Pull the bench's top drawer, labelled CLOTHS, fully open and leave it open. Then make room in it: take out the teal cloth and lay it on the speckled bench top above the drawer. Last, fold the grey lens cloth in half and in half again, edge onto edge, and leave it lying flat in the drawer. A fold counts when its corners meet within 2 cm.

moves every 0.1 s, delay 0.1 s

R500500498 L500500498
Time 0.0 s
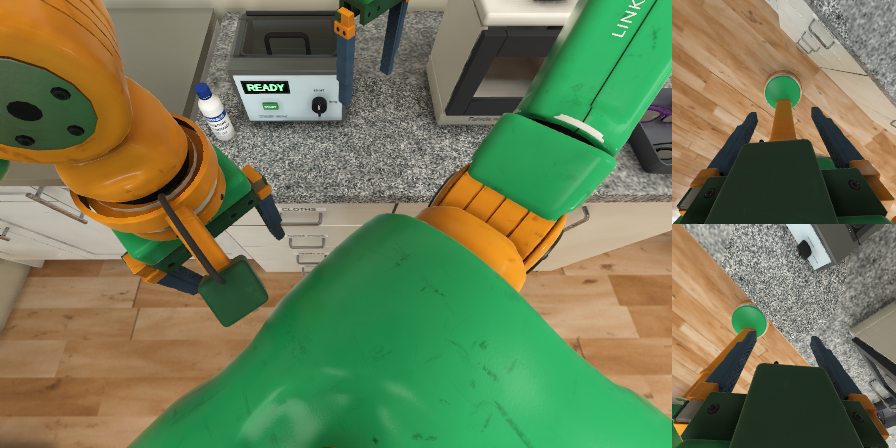C566 R509573339499600500570501571080e551515309 L473574272500600500571500571080e431527246

R500502498 L500503498
R500509498e499509501 L500509498e500509501
R500517499e500518501 L500517498e500518500
R500523499e500523501 L500524499e500523501
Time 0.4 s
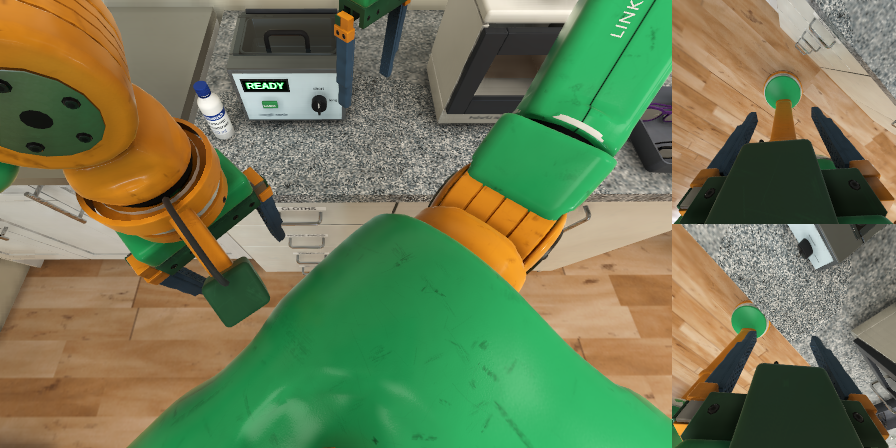C566 R509574339499600500571501571080e551516309 L473575272500600500571500571080e431527246

R500524499e500522501 L500524499e500523501
R500522498e500521500 L500522498e500521500
R500520498e500521500 L500520498e500521500
R500517498e499520500 L500518498e501520500
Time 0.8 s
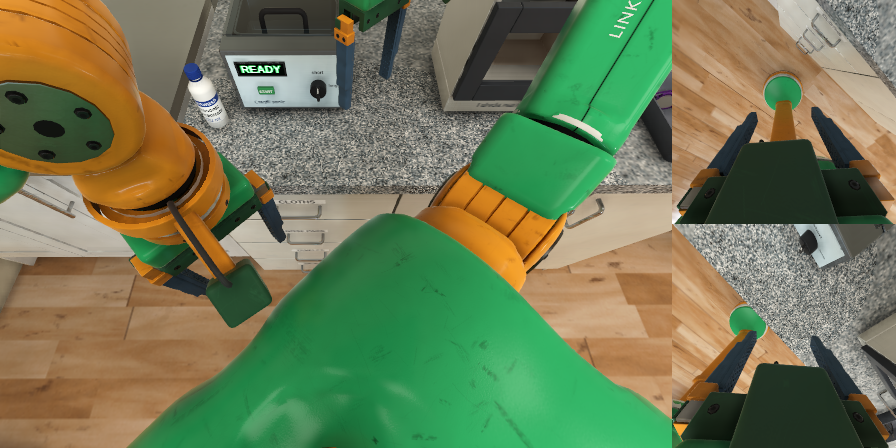C566 R509575339499600500571501571080e551516309 L473576272500600500571500571080e430528246

R500511498e499517499 L500512498e502516500
hold
hold
hold
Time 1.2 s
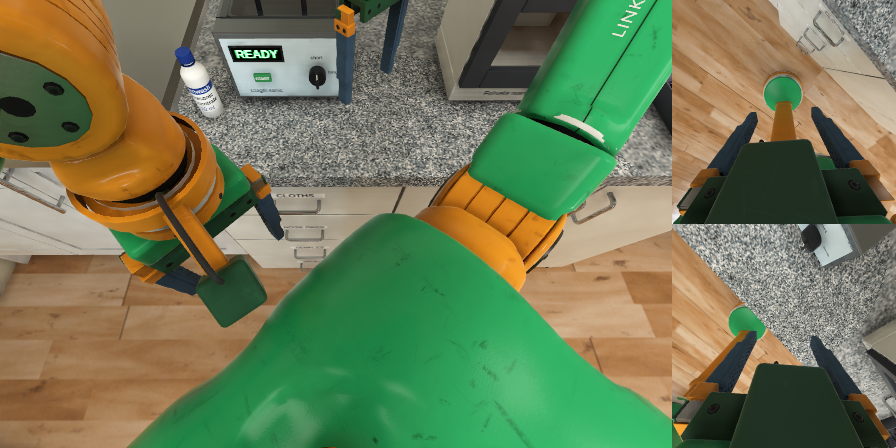C566 R509573339499600500571501571080e551515309 L473574272500600500571500571080e431527246

hold
hold
L500515507505497496460
L499529515510493492460
L498533517511492490460
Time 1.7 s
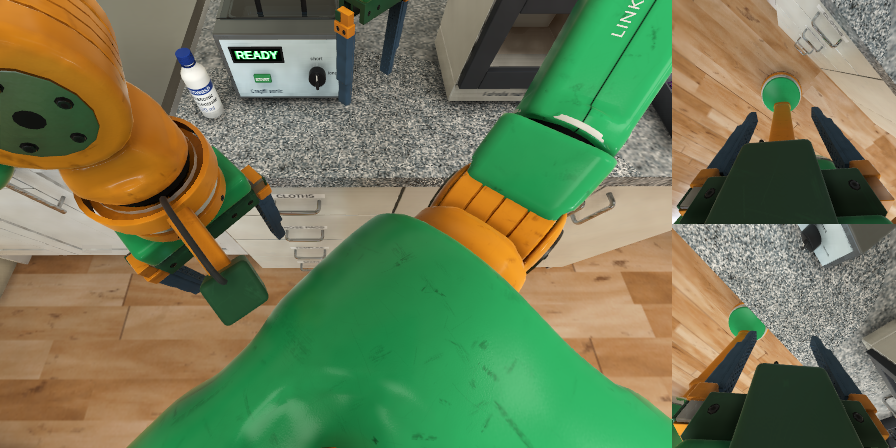C566 R509573339499600500571501571080e550515309 L473579275504600505568494573061e427532245

R500500498 L498533518512492490500
L499533518512492490500
L500532517512492490500
L499532517512491490500
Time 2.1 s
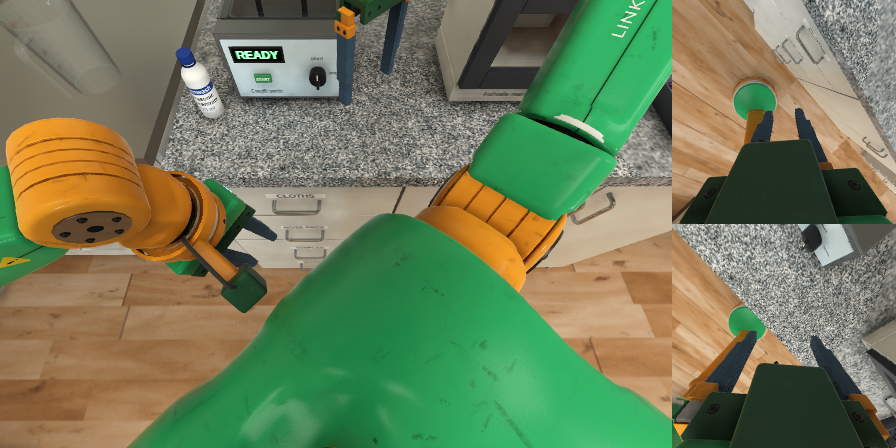C566 R509573339499600500571501571080e551515309 L473592282516597520558475577032e421541242

L498532518512491490500
L498531518512492491500
L498531517512492491500
L498531517512491490500
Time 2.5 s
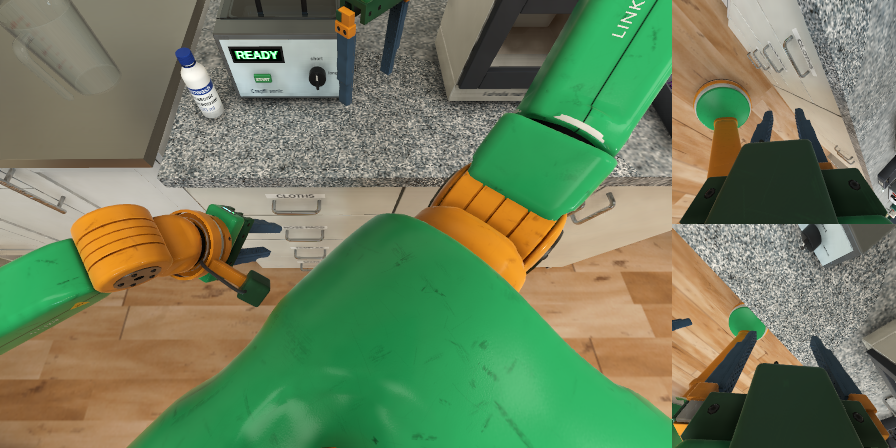C566 R509573339499600500571501571080e551515309 L472608292527587541541452577032e417558234

L498531517512491490500
L497532517513492491500
L497531518513492491500
L497531517512491490500
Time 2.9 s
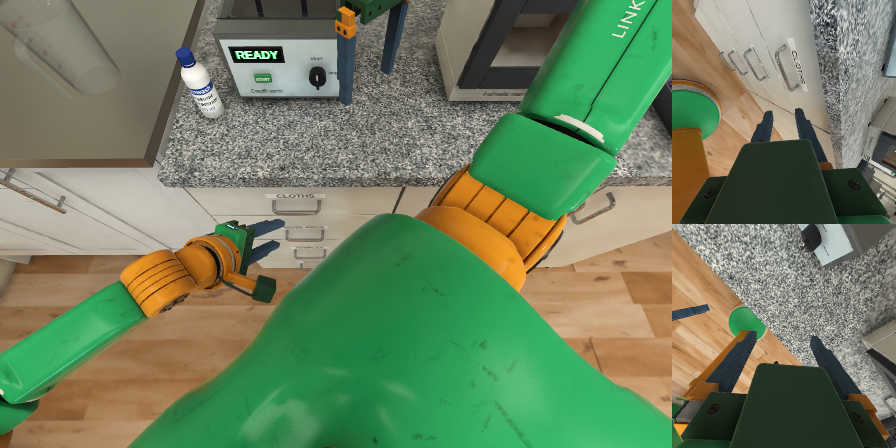C566 R509573339499600500571501571080e551515309 L471621300533574559523434571032e419573226

L496531517512491490500
L496531517512492491500
L497528515511492492500
L498518508507494495500
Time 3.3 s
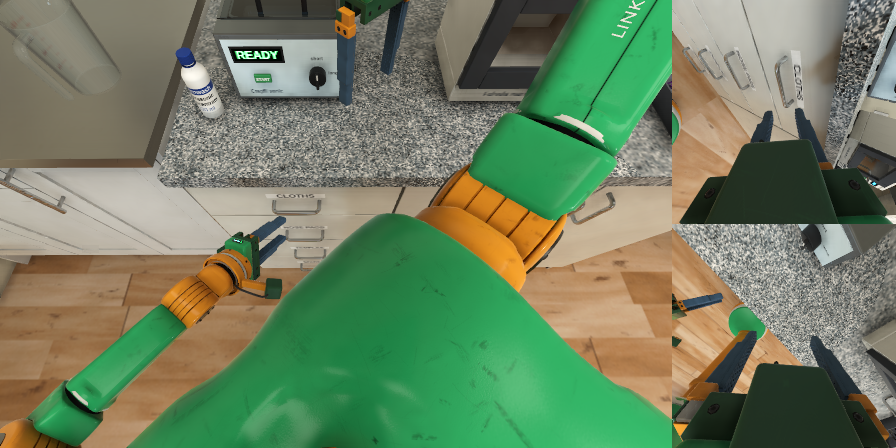C566 R509573339499600500571501571080e551515309 L470633308535560572506422562032e425583221

L498506501
hold
L499500499500500500500
hold
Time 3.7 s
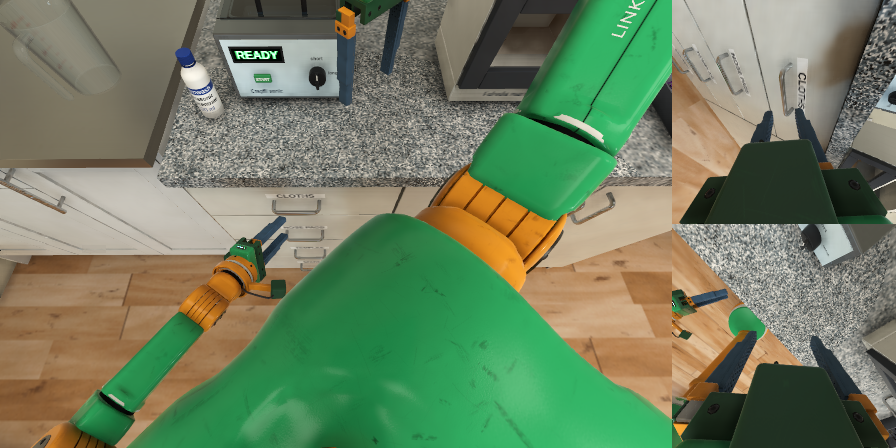C566 R509573339499600500571501571080e551515309 L469638310533554578499418557032e429588220

hold
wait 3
L500499498
hold
hold
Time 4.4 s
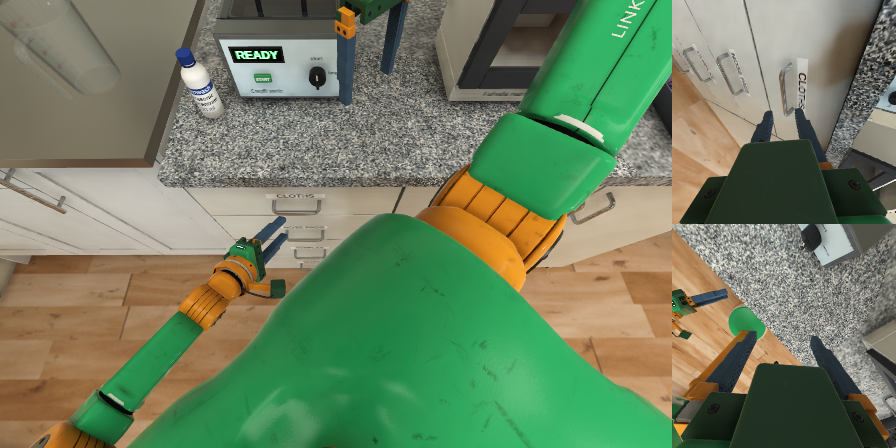C566 R509573339499600500571501571080e551515309 L469638310534554577499418557032e429588220

hold
L505509511e513506511
L510518524e523507525
L512521528e525502533
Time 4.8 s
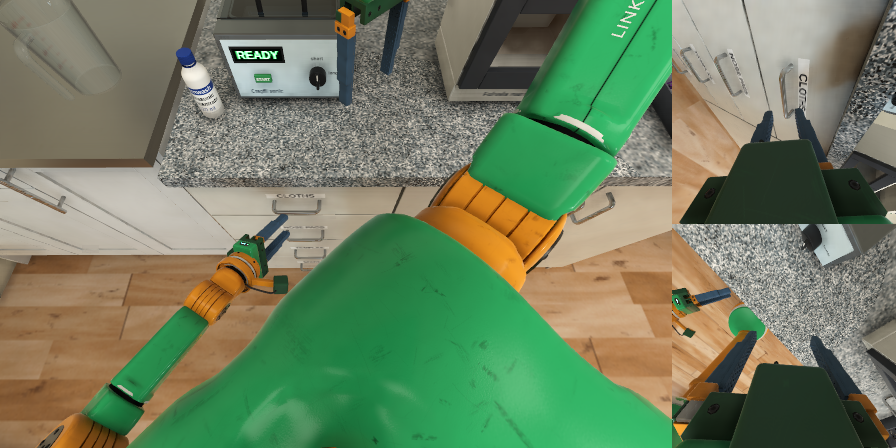C566 R509573339499600500571501571080e551515310 L471641314534554577499418557032e431589222

L511520525
L509515520
L505510514
L502505507
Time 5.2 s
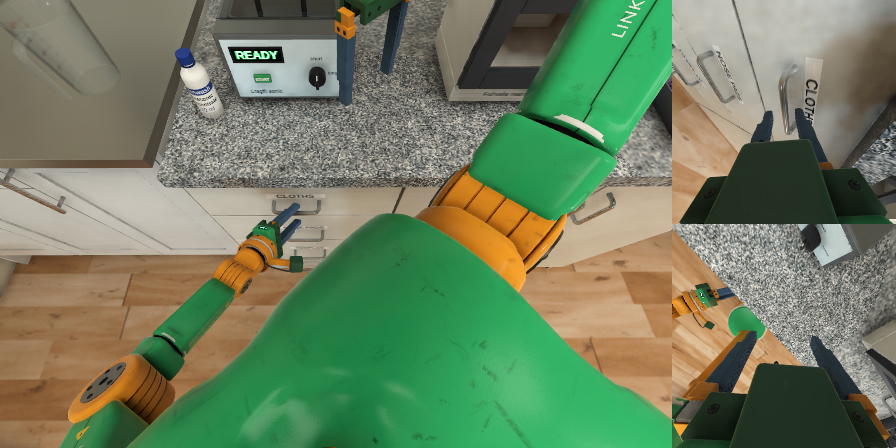C566 R509573339499600500571501571080e551515309 L476649324534553577499418557032e443587238

L500501502
hold
hold
L500499499500500501468
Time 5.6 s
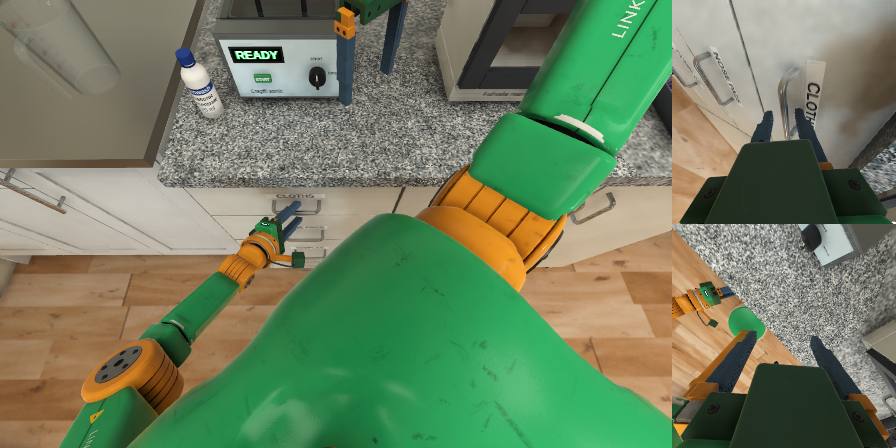C566 R509573339499600500571501571080e551515309 L476649326534554577499418557032e444586240

hold
hold
L500501497500500500500
hold
hold
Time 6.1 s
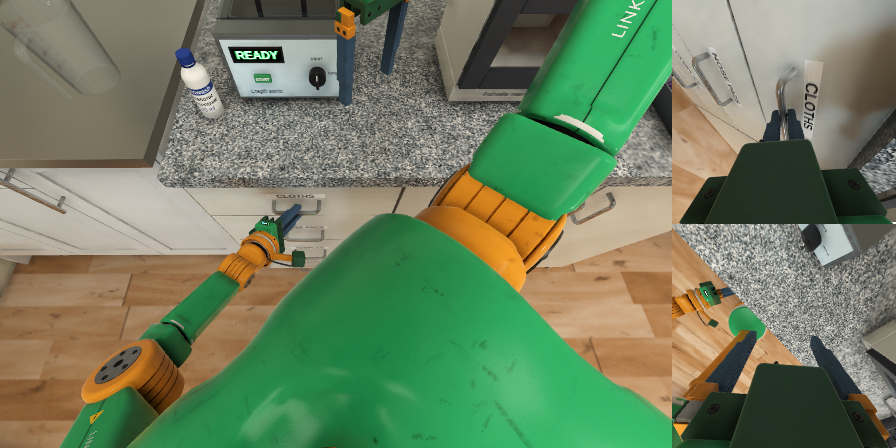C566 R509573339499600500571501571080e551515309 L476649326533553578499418557010e444586239

L501501495
L502501484
L502501471
L503501458
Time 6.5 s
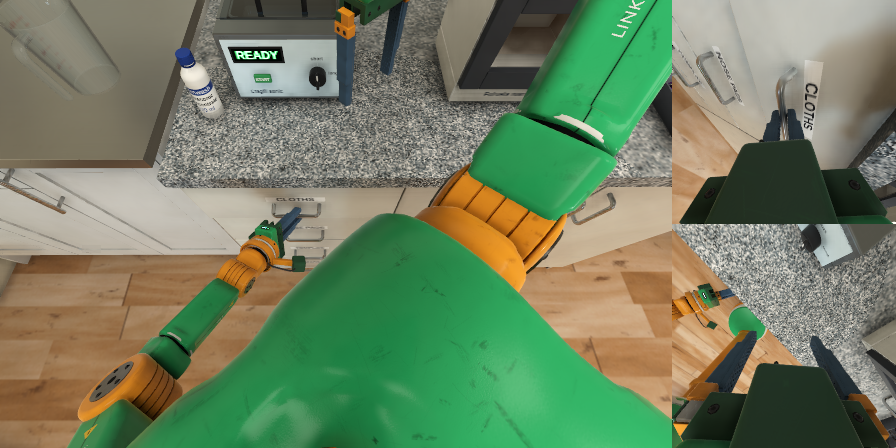C567 R509573339499600499571501571080e551515308 L476649322533553578499418557010e443589235

L503500450e496519447
L503500447e502514446
L503500448e506507448
L503499449e506501452
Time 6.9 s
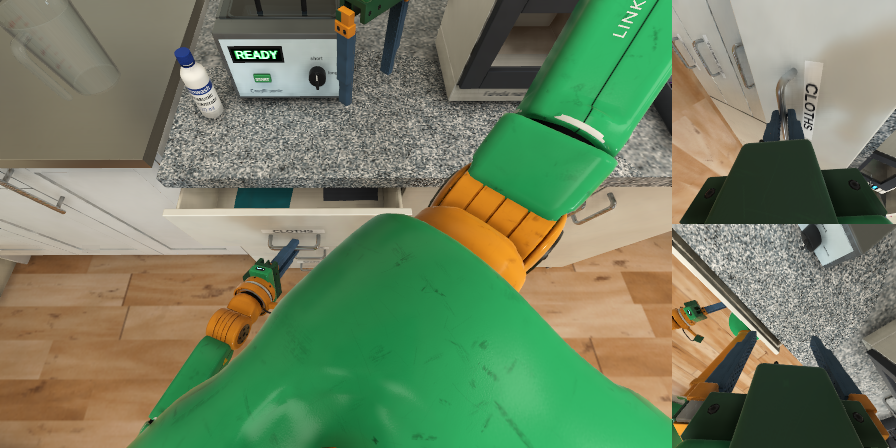C567 R509573338499600499570501571080e551515309 L475649298532554578499418557010e442598205

L504499449e504495454
L504499450e502490458
L504499449e500486460
L504499448e497482464
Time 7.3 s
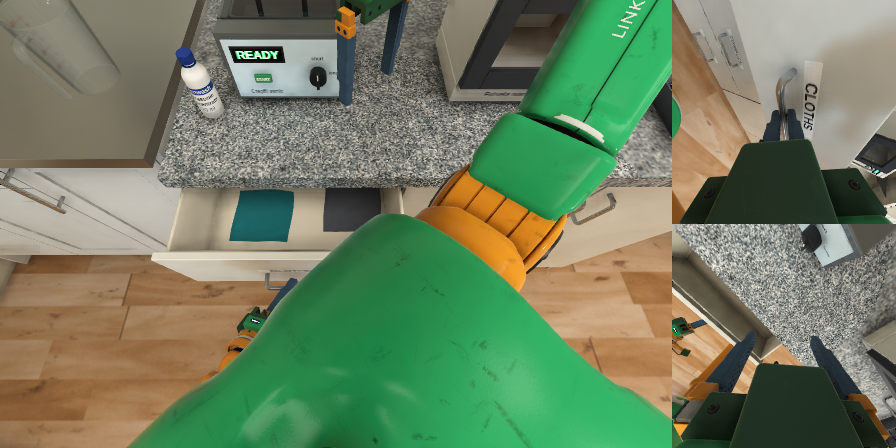C567 R509573339499600499571501571080e551515309 L476649275532554578499418557010e444593184

L504499449e494478469
L504499449
L504499450
L504498449e486476484
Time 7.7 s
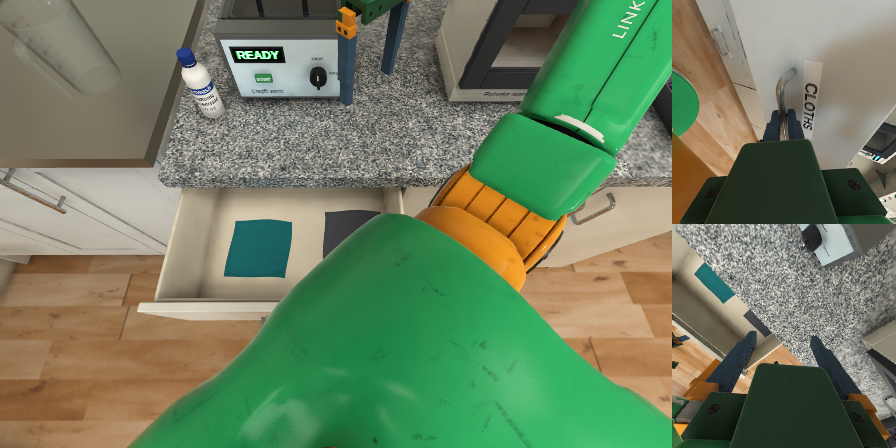C566 R509573339499600499571501571080e552516309 L476649253532554578499418557010e442583171

L504498449e485476488
L504498449500502499500e489479491
L504498450e493482492
L504498454
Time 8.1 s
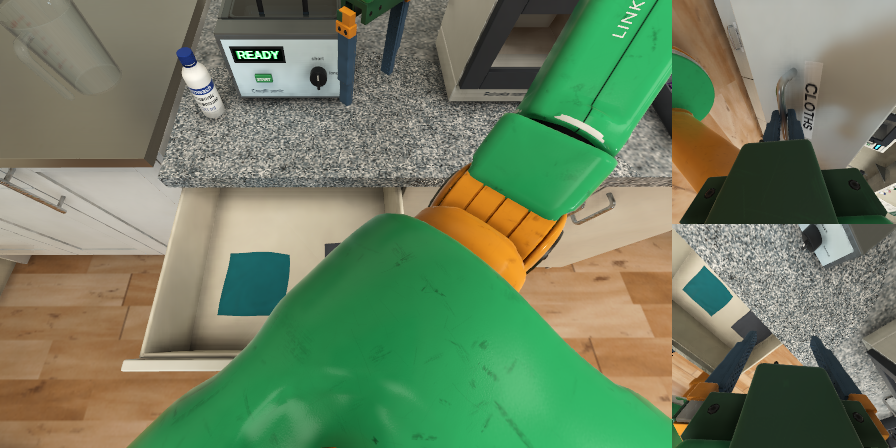C566 R509573339499600499571501571080e551516309 L476650230533553578499418557010e437573166

L504498462
L504498468
L504498464
L501501497500500500500
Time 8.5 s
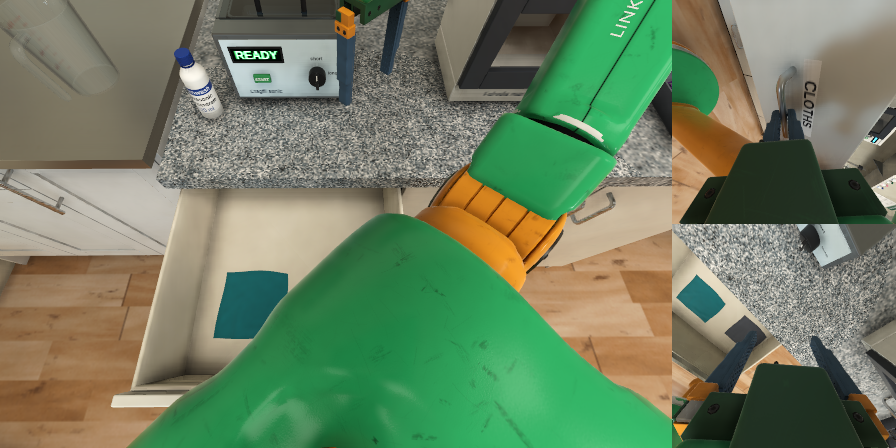C567 R509574339500600499570501571080e551515308 L476648221532551580499416554010e437572163

hold
hold
hold
R502500501
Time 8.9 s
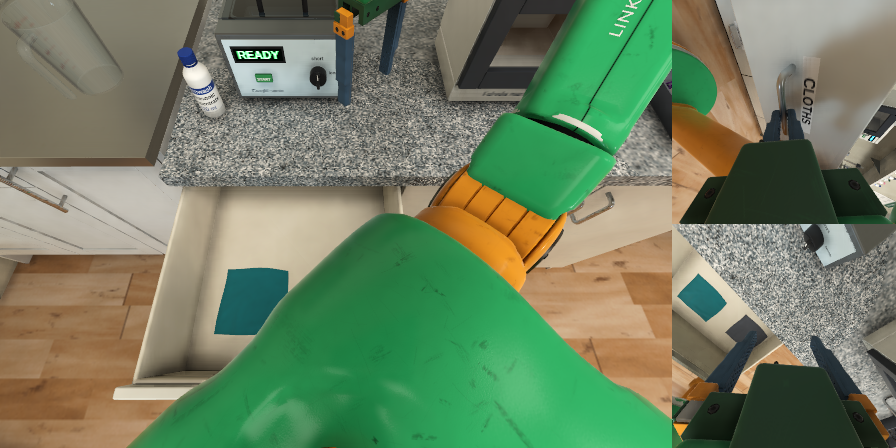C566 R509573339499600500570501571080e550515310 L476648224532550580499415553010e437572166

L501504499
L501504495
L501504492
hold
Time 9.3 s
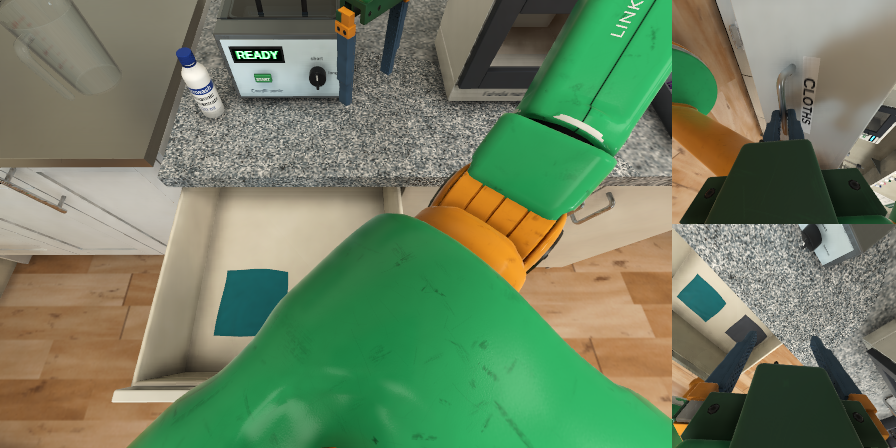C566 R509573339499600499571501571080e551515309 L476648223532550580499415553010e437572165

R500499498 L501504493
hold
hold
L501504493498501500522
hold
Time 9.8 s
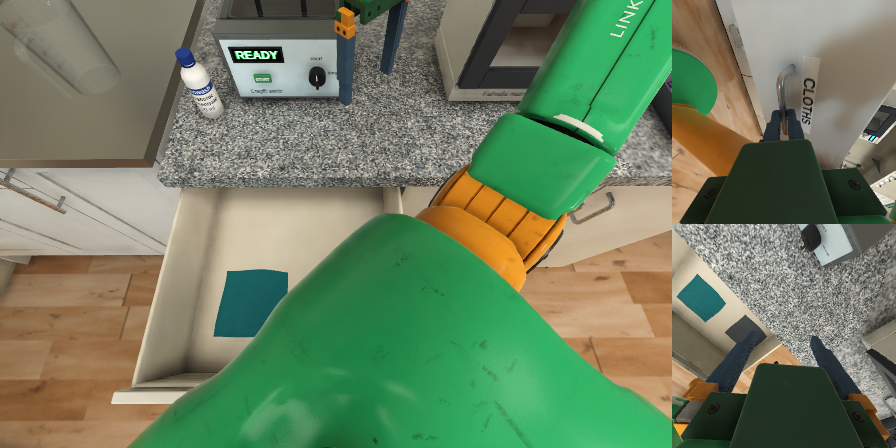C566 R509573339499600499570501571080e550515310 L476648223532550581499415553010e437572165

hold
hold
hold
hold
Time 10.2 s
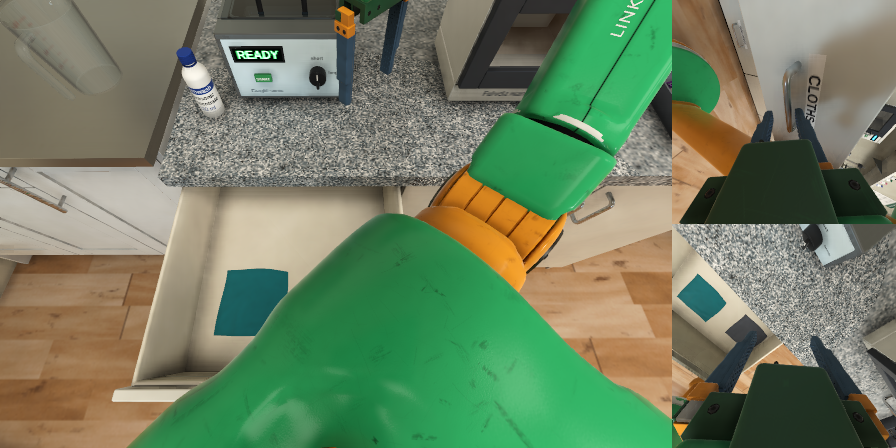C566 R509573339499600500570501571080e550515310 L476649222532551579499416555032e437572166

L498497497
L493489487
R500500499 L490478481501498499500
L488465488503494494500
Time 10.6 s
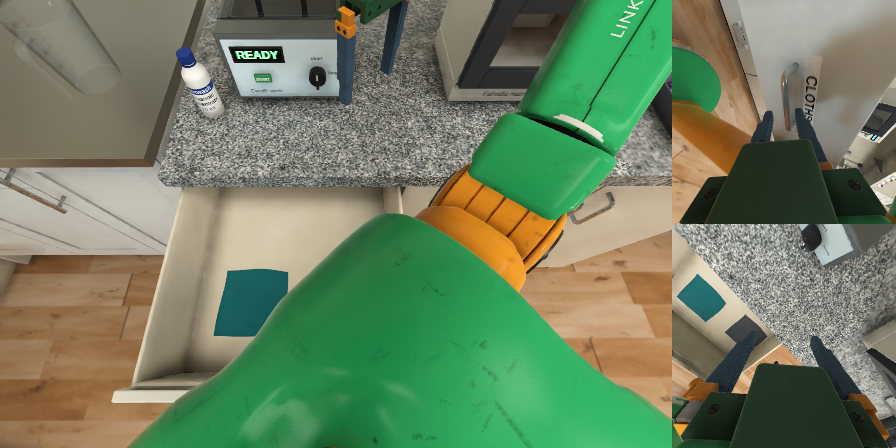C566 R509573339499600500571501571080e551516310 L474646218532552579499416555032e434567165

L486455499506491490500
L485448506507489488500
L485446509507489487500
L484448513508488487500
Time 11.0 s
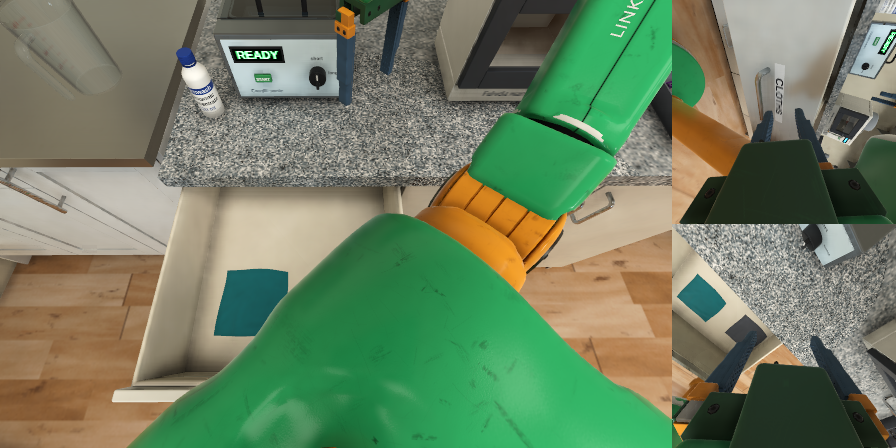C566 R509573339499600500571501571080e551515310 L468626218528542586480415548032e427553167

L485454517509488486500
L487467519508488486500
L490480519507487485500
L491488520506487485500
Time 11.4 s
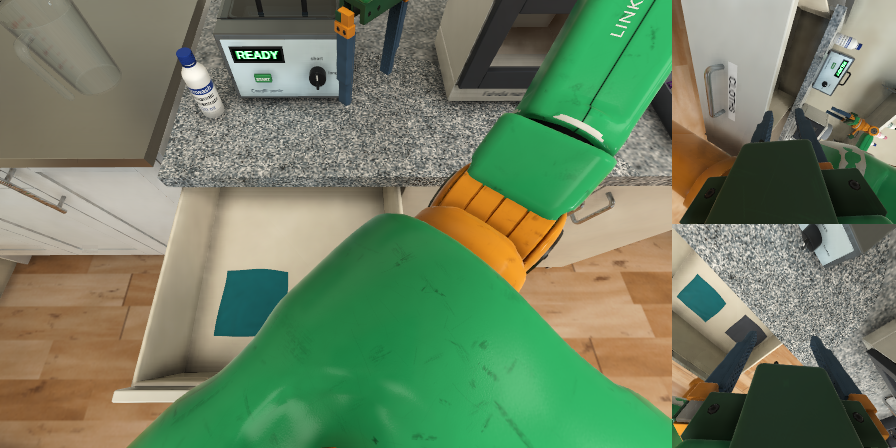C566 R509573339499600500571501571080e551515310 L462609225520529594456417535032e424548168

L491492522506488486500
L491495524505488486500
L491497525505488486500
L491498525504488486500
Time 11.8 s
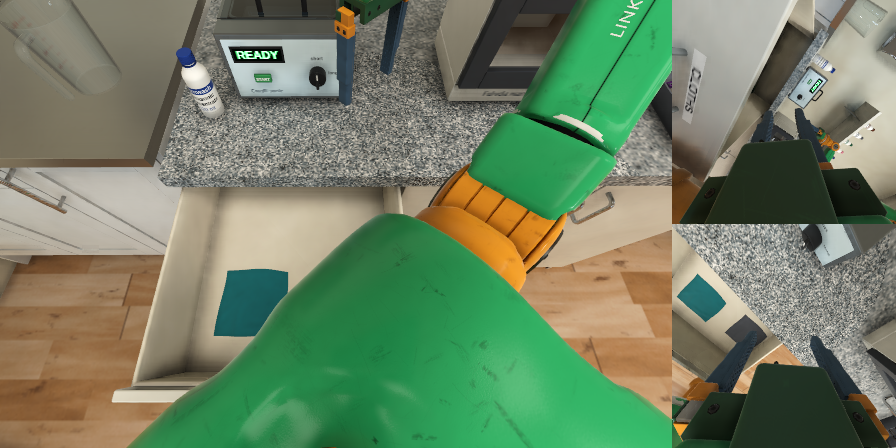C566 R509573339499600500571501571080e551515310 L458606235507519598434427519032e426554167

L491498525504489485500
L491498524504489485500
L491498525504488486500
L492499524504489486500
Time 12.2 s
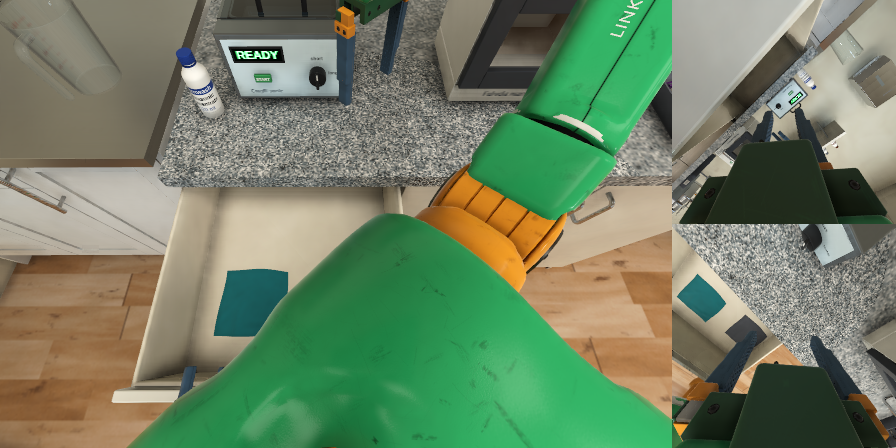C566 R509573339499600500571501571080e551515310 L454605247494512599418443501032e430562165

L492500523504489486500
L492502521503488486500
L492504519502488486500
L492508517500489486500
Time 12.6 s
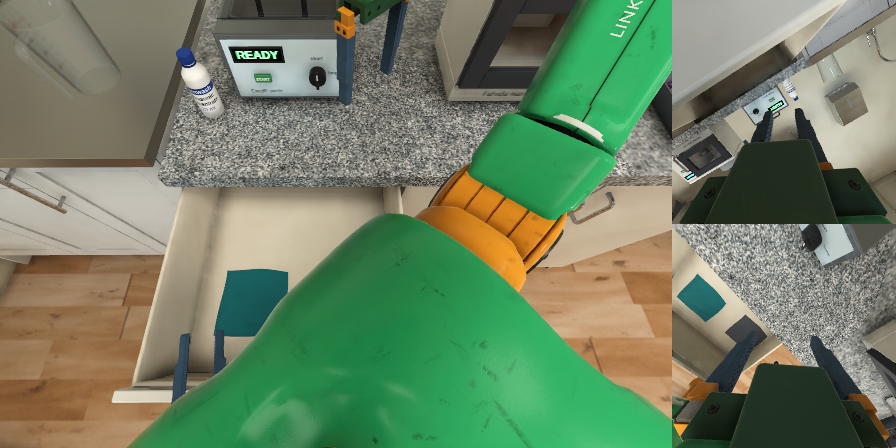C566 R509573339499600500571501571080e551515310 L450605257478509597409462483032e437573166

L493511515497489487500
L494514514494488488500
L495517512491489488500
L496519510489490488500
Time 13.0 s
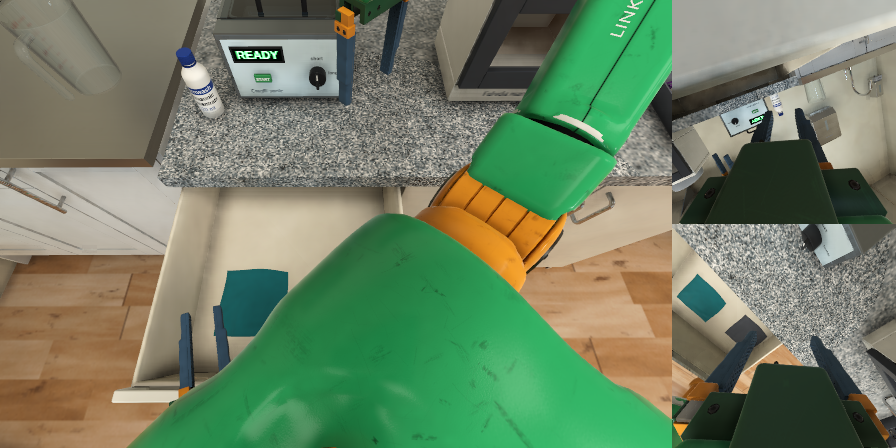C566 R509573339499600500571501571080e550515310 L447610264464519591408479468032e444582169

L496520509489490488500
L497521507489490488500
L498522506489489488500
L498522506490489488500
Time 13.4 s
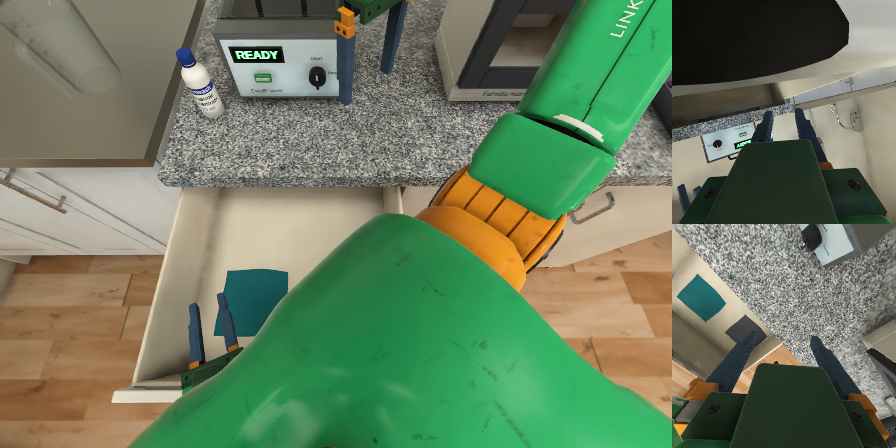C566 R509573339499600500571501571080e550515310 L445619268455540580411489456032e452590175

L498522506490490488500
L498521505490490489500
L498520504490490489500
L499518501490489488500
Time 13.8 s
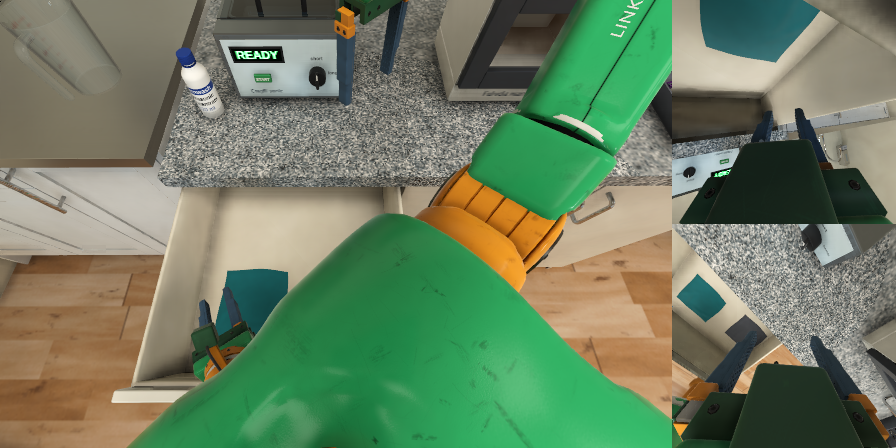C566 R509573339499600500571501571080e550515310 L444628271452559565418497443032e458597184

L500516499491489488500
L501513498492488488500
L501511497494487487500
L501510496495487488500
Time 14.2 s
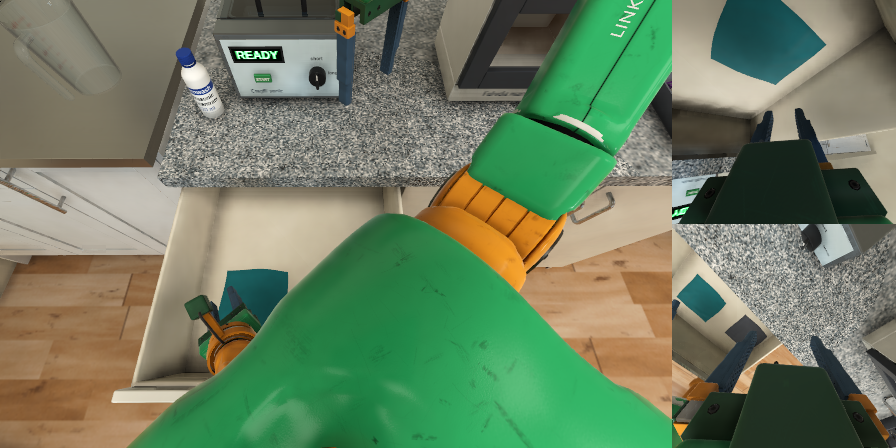C566 R509573339499600500571501571080e550515310 L444635271455575548430503429032e464600194

L502510495495487488500
L502510495495487488500
L502509495495487488500
L502508494495486488500
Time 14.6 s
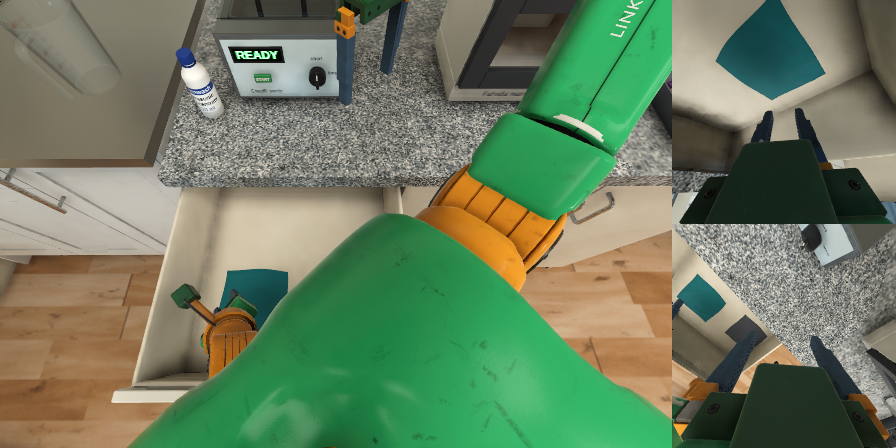C566 R509573339499600500571501571080e550515310 L444639270462586534446509416032e468601201

L503508494494486488500
L503508494494487488500
L503508494495487488500
L503507493495487489500
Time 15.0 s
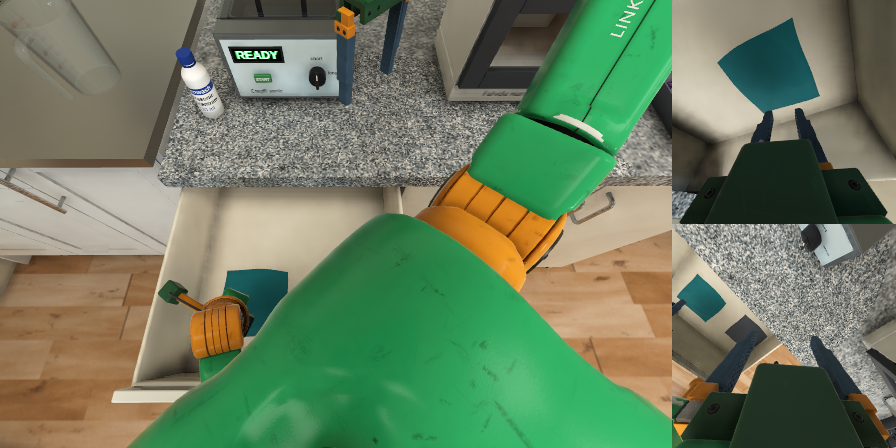C566 R509573339499600500571501571080e550515310 L446643267474595519466509406032e470601208

L503507494495487489500
L503507494495487488500
L503507494495487488500e494499513
L504507494495487489500e490499511
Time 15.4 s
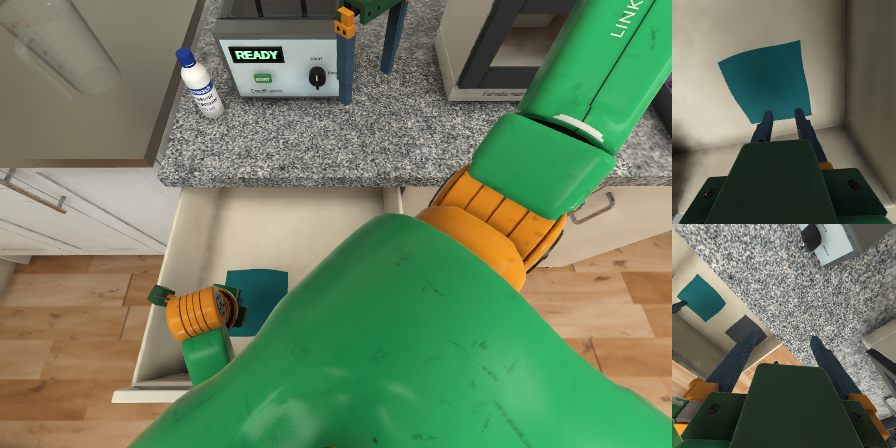C566 R509573339499600500571501571080e550515310 L447646265489599508487506401032e470601215

L503506494495488490500e490499509
L502503497497493494500e494500505
hold
hold
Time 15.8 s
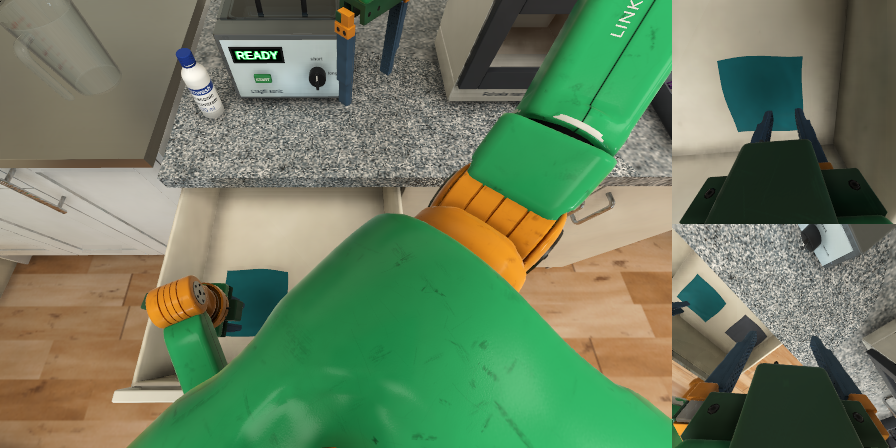C566 R509573339499600500571501571080e551516310 L448648264500600501501501400032e467601217

hold
L501515497501501500500
L502529495500502500500
L502532495500502500500
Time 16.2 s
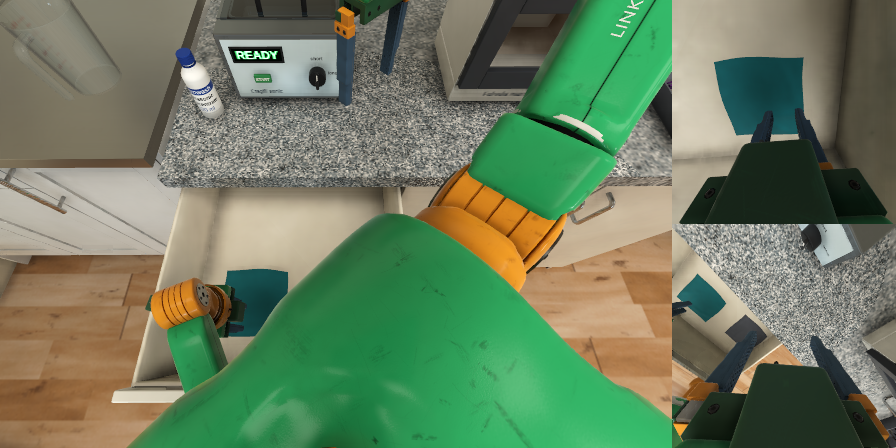C566 R509573339499600500571501571080e550515310 L449655263500600501500501400032e467601215

L501528497
L501521497501501501500
L500515498
L500508499
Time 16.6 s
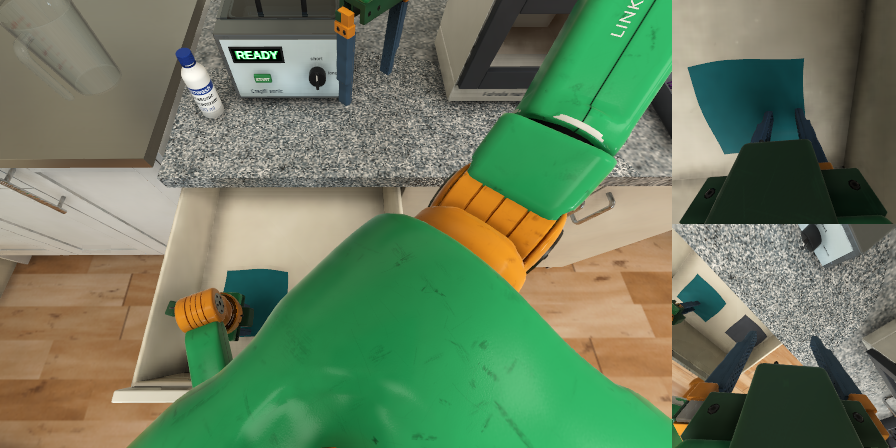C566 R509573339499600500571501571080e550515310 L449663263499600501498501400032e466601214

hold
hold
L500508499501500499493
hold
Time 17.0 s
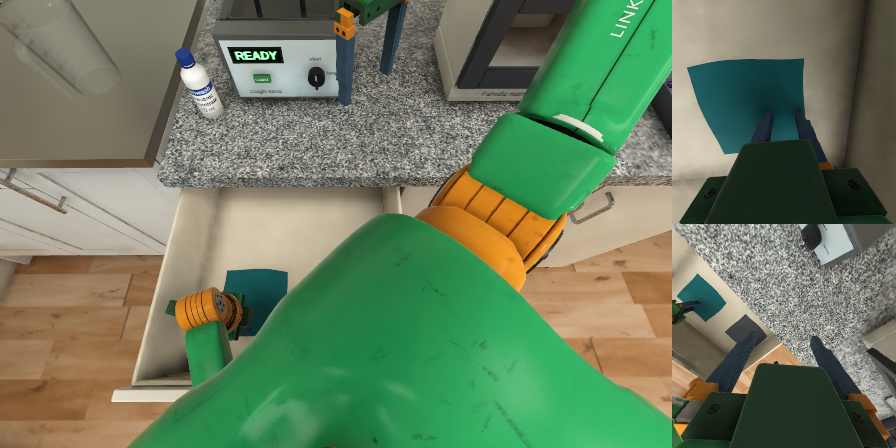C566 R509573339499600500571501571080e550515310 L449663263500600501498501400032e466601214

hold
L500508499501500500504
hold
hold
L500508499501500500504
